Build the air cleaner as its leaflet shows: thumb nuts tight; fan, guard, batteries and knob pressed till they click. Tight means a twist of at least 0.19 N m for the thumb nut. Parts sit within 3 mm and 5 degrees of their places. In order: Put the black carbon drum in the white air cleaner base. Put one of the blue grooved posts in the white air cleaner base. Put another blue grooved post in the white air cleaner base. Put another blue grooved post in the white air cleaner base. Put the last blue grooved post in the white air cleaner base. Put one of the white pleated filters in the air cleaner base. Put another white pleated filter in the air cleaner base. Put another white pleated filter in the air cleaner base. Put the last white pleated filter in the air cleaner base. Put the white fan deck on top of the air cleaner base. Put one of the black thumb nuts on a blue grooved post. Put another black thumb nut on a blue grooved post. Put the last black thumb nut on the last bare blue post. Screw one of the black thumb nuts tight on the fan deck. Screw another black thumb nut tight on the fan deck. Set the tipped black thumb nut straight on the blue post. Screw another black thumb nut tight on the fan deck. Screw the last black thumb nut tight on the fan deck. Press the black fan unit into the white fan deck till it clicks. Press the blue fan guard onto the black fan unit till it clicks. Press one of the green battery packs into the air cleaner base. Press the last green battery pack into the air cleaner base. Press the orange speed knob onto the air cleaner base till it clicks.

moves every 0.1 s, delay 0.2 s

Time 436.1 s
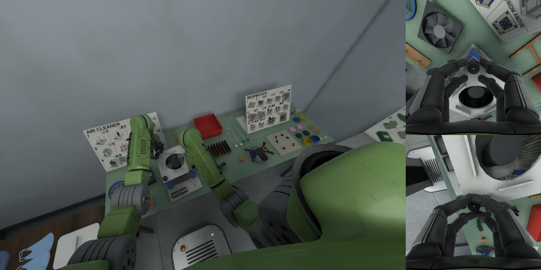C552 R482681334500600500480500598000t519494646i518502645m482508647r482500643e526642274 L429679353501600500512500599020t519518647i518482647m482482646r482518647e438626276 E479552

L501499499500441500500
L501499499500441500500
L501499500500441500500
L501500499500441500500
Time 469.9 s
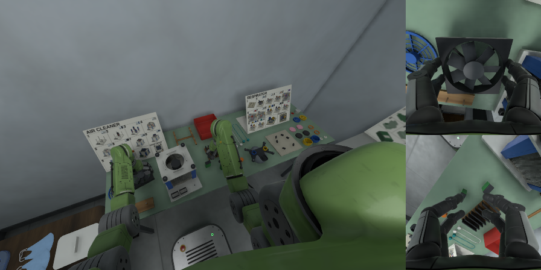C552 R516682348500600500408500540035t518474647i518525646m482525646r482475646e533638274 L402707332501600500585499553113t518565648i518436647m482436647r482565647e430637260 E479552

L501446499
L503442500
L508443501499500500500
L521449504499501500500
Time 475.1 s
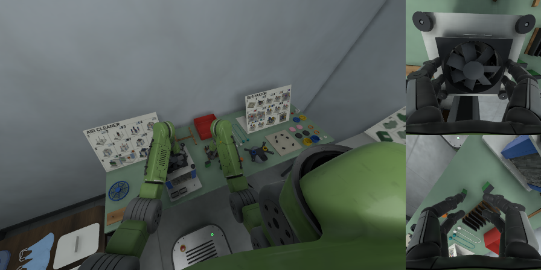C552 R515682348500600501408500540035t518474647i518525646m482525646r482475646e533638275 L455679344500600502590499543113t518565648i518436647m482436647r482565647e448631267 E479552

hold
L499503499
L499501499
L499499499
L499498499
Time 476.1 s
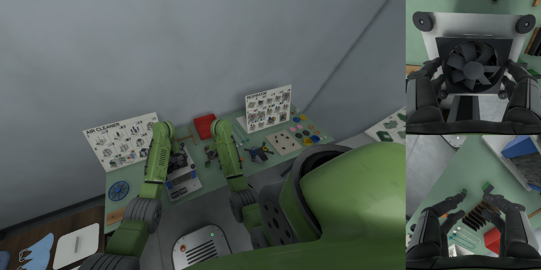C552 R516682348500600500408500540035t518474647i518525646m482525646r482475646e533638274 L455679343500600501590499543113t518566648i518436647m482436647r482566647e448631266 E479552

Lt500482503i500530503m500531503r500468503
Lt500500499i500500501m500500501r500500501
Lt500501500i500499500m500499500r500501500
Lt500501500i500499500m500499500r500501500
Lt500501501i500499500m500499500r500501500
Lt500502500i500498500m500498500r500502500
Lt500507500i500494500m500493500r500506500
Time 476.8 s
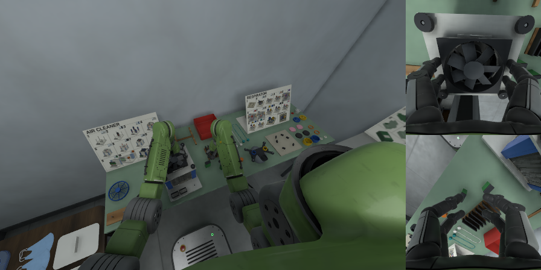C552 R516682348500600500408500540035t518474647i518525646m482525646r482475646e533638274 L455679343500600501590499543119t518568647i518433647m482434647r482569646e448631266 E479552

L500500498t500505499m500493500r500505500
Li500496499
Li500498500
hold
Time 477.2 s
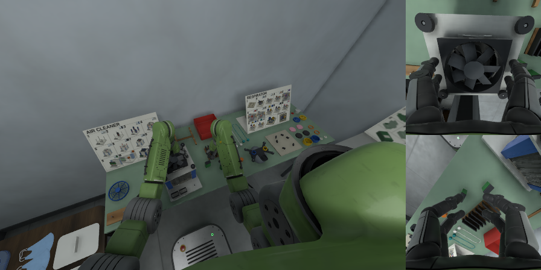C552 R516682348500600500408500540035t518474647i518525646m482525646r482475646e533638274 L455679343500600501590499543126t518574647i518427647m482426647r482574646e448631266 E479552

hold
E508500
E532500
E566500
E597500
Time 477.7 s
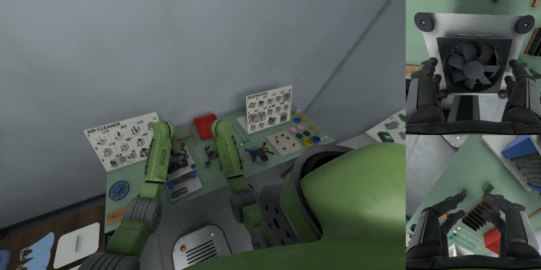C552 R519682347500600500410500543035t518474647i518525646m482525646r482475646e534638273 L459679344500600501592499540126t518574646i518426647m482426647r482574646e450631268 E481552

E615500
E613500
E592500
E558500
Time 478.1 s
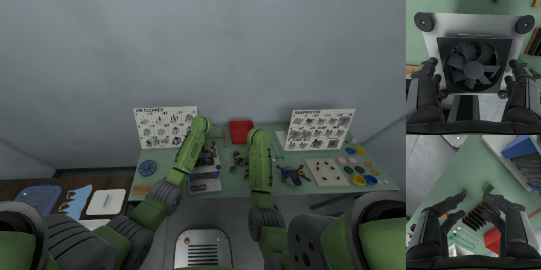C552 R566682327500600500435500576035t518474647i518525646m482525646r482475646e549638253 L510679349501600501600499498126t518574646i518426647m482426647r482574646e470631283 E506552

hold
hold
hold
hold
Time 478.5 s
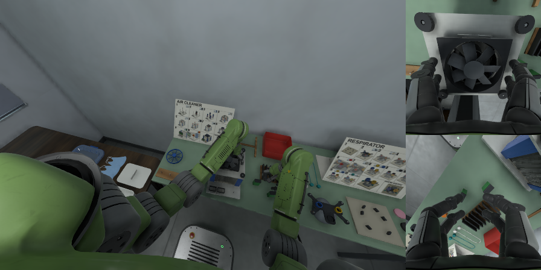C552 R584682311500600500452500588035t518474647i518525646m482525646r482475646e553638242 L533679344501600501598499479126t518574646i518426647m482426647r482574646e481631287 E517552

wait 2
L499485499
L499473499
L500477499
L499491499
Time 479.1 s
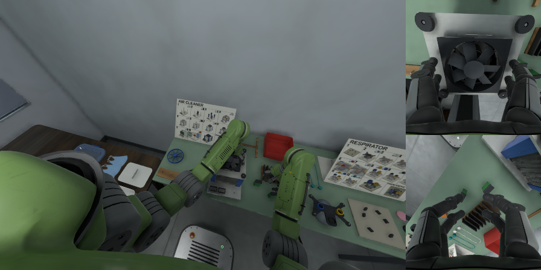C552 R585682310500600500452500588035t518474647i518525646m482525646r482475646e553638242 L534673344501600501598499478126t518574646i518426647m482426647r482574646e482629287 E517552

hold
L499499500
hold
hold
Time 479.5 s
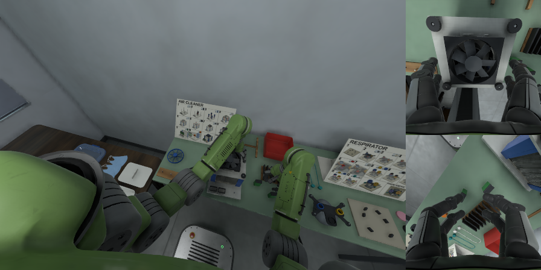C552 R585682310500600500452500588035t518474647i518525646m482525646r482475646e553638242 L534671344501600501598499478126t518574646i518426647m482426647r482574646e482628288 E517552

L496485500t500493500i500506500m500506500r500494500
L490475502t500488500i500511500m500511500r500488500
L475483507500498500500t500488500i500510499m500511500r500488500
L459501512499496500500t500491500i500510499m500511500r500489500e482506501
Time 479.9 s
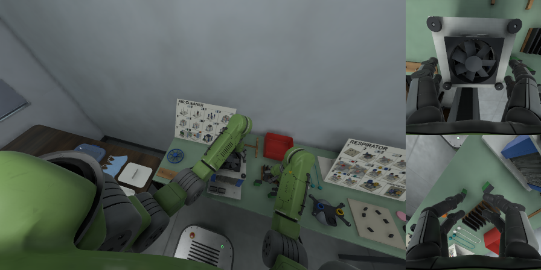C552 R585682310500600500452500588035t518474647i518525646m482525646r482475646e553638242 L532666344501600501598499478118t518567647i518433648m482433647r482567647e482626288 E517552

Re501500501 L451514516499496500500t500494500i500510500m500511500r500489500e478514501
L450519517500496500500t500496500i500511500m500511500r500489500
L451521517500496501500t500495500i500512500m500511500r500489500
L451522515500496501500t500494500i500511500m500511500r500489500
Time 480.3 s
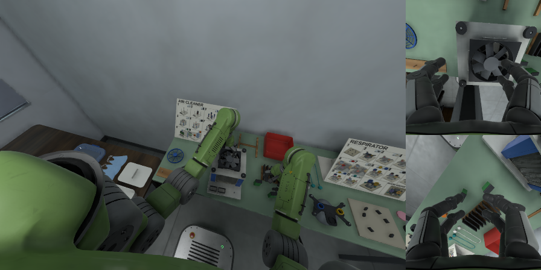C552 R585681310500600501452500588035t518474647i518525646m482525646r482475646e553637242 L517668350502600500599498483097t518557647i518444647m482445647r482555647e473629288 E517552

L452521515500496501500t500492500i500511500m500511500r500488500
L451522515500495501500t500492500i500512500m500511500r500488500
L451521516500495501500t500491500i500512500m500512500r500488500
L451521516501496500500t500491500i500512500m500512500r500488500
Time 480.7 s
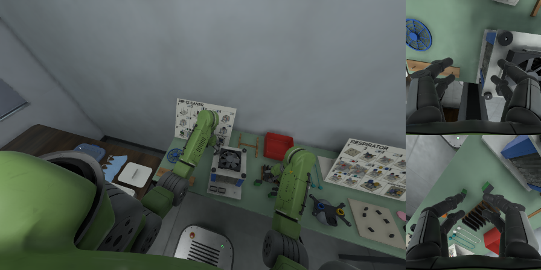C552 R585681310500600501452500588035t518474647i518525646m482525646r482475646e553637242 L497677356501600500599499489075t518549647i518458647m482458647r482541647e465633288 E517552

L451521516501496500500t500491500i500512500m500512500r500488500
L451521516500496501500t500489500i500512500m500512500r500489500
L452521516500496501500t500488500i500506500m500506500r500494500
L452521516501496501500t500488500i500505500m500505500r500496500
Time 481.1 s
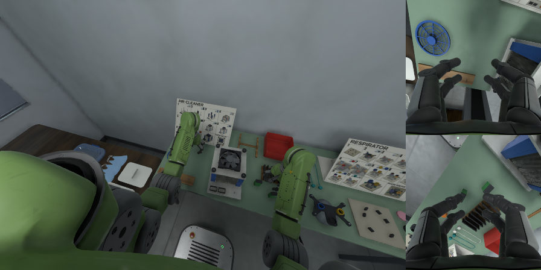C552 R585681310500600501452500588035t518474647i518525646m482525646r482475646e554637242 L474687364501600500600499496045t518536647i518474647m482474647r482525647e459635290 E517552

L452522515501496501500t500498500i500503499m500503499r500497499
L454522514501496500500t500492497i500515495m500515495r500486495
L461527512501496500500t500497500i500501500m500501500r500499500
L471530509t500496500i500497501m500497501r500503501
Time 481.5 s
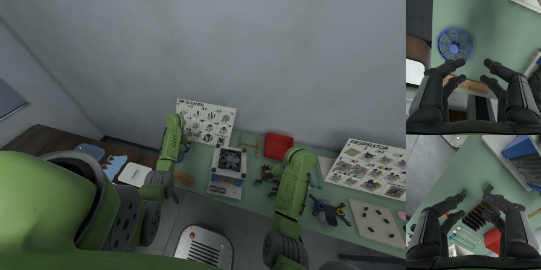C552 R585681310500600501452500588035t518474647i518525646m482525646r482475646e553637242 L457696370501600499600499501031t518527647i518479646m482479646r482520646e452636294 E517552

L484528505501499501500i500499501m500499501r500501501
L494522502i500497501m500497501r500503501
L500513499
L501505499
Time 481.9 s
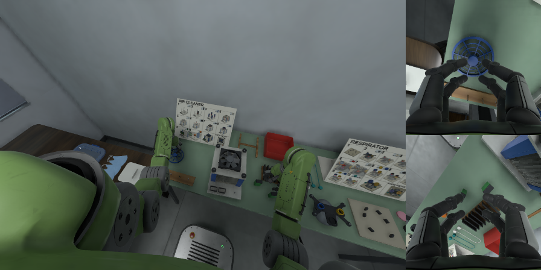C552 R585681310500600500452500588035t518474647i518525646m482525646r482475646e554637241 L447708374501600499600499504024t518522646i518482646m482482646r482518646e450636298 E517552

L501501498
L500500499500500500500m500499500
hold
hold
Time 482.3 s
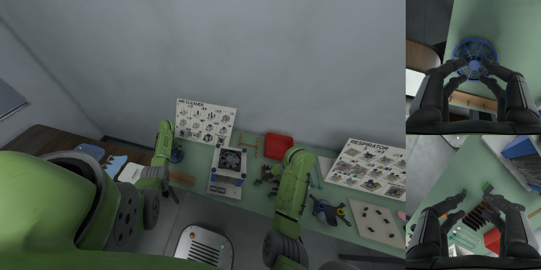C552 R585681310500600500452500588035t518474647i518525646m482525646r482475646e553637241 L446710374500600500600500504026t518522646i518479647m482479647r482520647e450636298 E517552

hold
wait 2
L501499499
hold
L501499499
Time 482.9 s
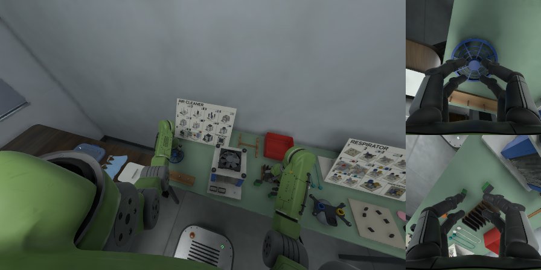C552 R585681310500600500452500588035t518474647i518525646m482525646r482475646e554637241 L446710374500600500600500504026t518522646i518479647m482479647r482520647e450636298 E517552

hold
hold
L500508498
L500517497
L501520497
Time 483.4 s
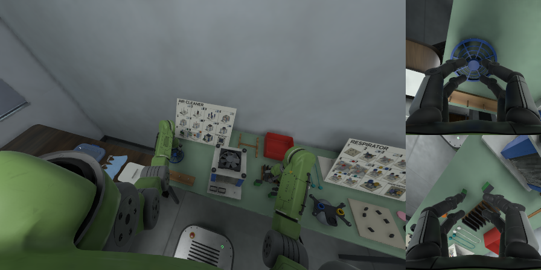C552 R585681310500600500452500588035t518474647i518525646m482525646r482475646e554637242 L447711374500600500600500504026t518522646i518479647m482479647r482520647e450636298 E517552

L501516498
L500509498
L500502499
hold
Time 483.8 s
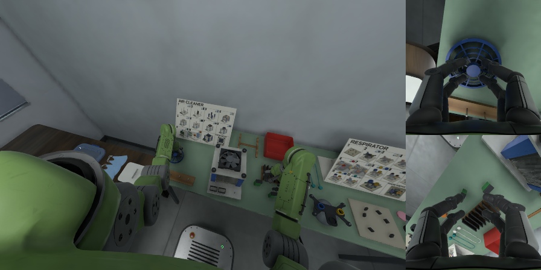C552 R585681310500600500452500588035t518474647i518525646m482525646r482475646e554637241 L447718374500600500600500504026t518522646i518479647m482479647r482520647e450636299 E517552

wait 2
L500500499
L500501498
hold
Li500499500
Lr500501500
hold
Lt500499501i500502500m500503500r500497500
Lt500496501i500505500m500505500r500495500
Lt500496500
Lt500494500i500505500m500505500r500495500
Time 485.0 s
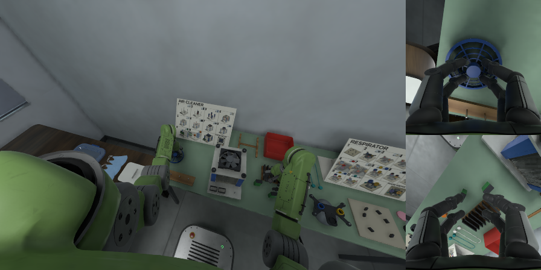C552 R585681310500600500452500588035t518474647i518525646m482525646r482475646e554637242 L447718374500600500600500504023t518520647i518481647m482480647r482519647e450636299 E517552

L500501499t500494500i500505500m500505500r500495500
Lt500495500i500505500m500505500r500495500
L500500499t500494500i500505500m500506500r500495500
L500497498t500494500i500505500m500506500r500495500
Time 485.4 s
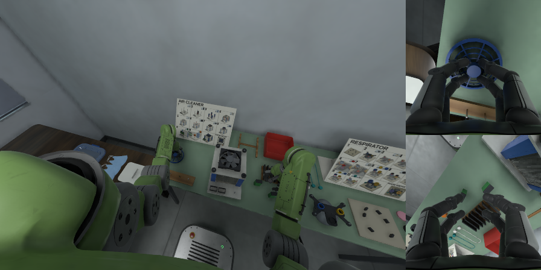C552 R585681310500600500452500588035t518474647i518525646m482525646r482475646e554637242 L447718374500600500600500504012t518514647i518486647m482484647r482513647e450636299 E517552

L500491498t500495500i500505500m500506500r500500499
L500480499t500494500i500503500m500506500r500501500
L500473500t500495498i500507497m500507497r500492497
L500481499t500487493i500519490m500519490r500478491
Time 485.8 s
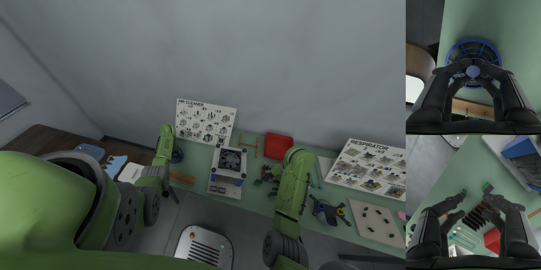C552 R585681310500600500452500588035t518474647i518525646m482525646r482475646e554637241 L447716373500600500600500504001t518508647i518491647m482490647r482511647e450637297 E517552

L500492499t500479488i500530482m500529482r500468483
Lt500478487i500531481m500530481r500469481
Lm500529482r500471482
L500497499t499480488
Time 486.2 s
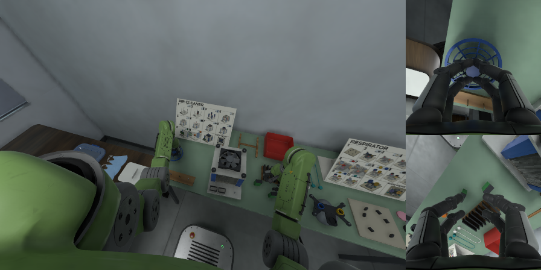C552 R585681310500600501452500588035t518474647i518525646m482525646r482475646e554637242 L447710374500600500600500504000t519504646i518494646m482494645r482505645e450636297 E517552

L500485499t499483490i500527484m500525485r500474485
L501470498t499487492i500522488m500520489r500479489
L504456497t499485492i500523487m500521488r500478488
L511451495t499483491i500526485m500524486r500475486
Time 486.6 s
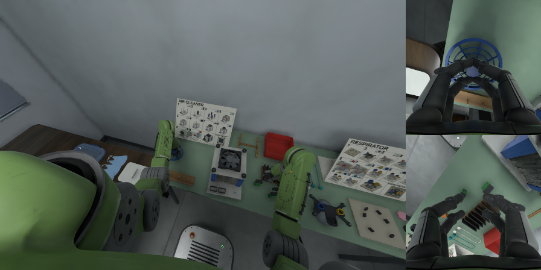C552 R585681310500600500452500588035t518474647i518525646m482525646r482475646e554637241 L447706373500600500600500504000t519504646i518494646m482495645r482505645e450636296 E517552

L522453492t499481489i500529483m500527484r500472483
L533460488t499480488i500530481m500528482r500471482
L543469485
L548476483
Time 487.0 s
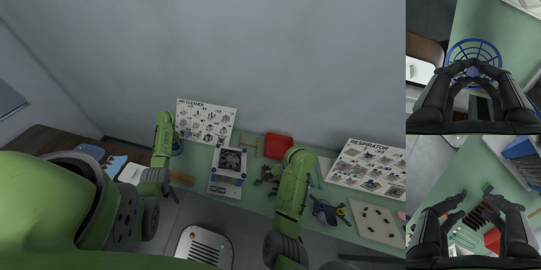C552 R585681310500600500452500588035t518474647i518525646m482525646r482475646e554637242 L453688371500600501600500504000t519504646i518494646m482494645r482505645e453634294 E517552

L550480482
L550481481
L551481482
L551481482500499500500
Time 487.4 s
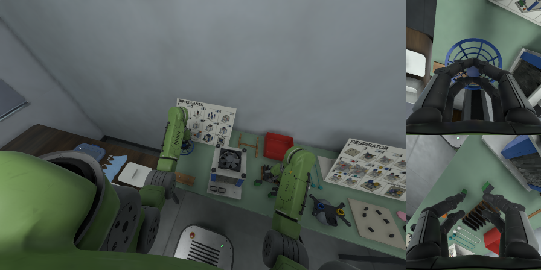C552 R585681310500600500452500588035t518474647i518525646m482525646r482475646e553637242 L472678365500600501600500504000t519504646i518494646m482494645r482505645e459632290 E517552

L550481482
L550481481
L549481482
L549481482e519483500
